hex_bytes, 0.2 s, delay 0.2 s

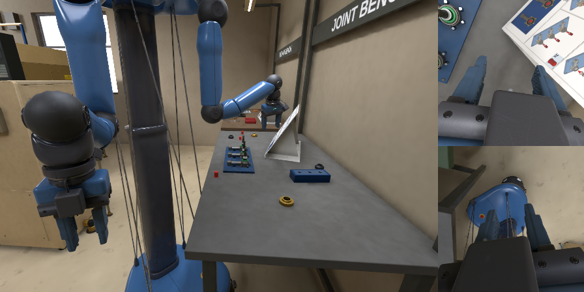R -239 276 299, 0 100 0, -93 0 -36, 38. L 268 230 1022, 8 96 26, 96 -15 26, 66. Base. Camera 424, 0 31 95, 100 0 0

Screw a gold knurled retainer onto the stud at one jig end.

80080080080080080098E5EC72B7A38177777974BB800800800
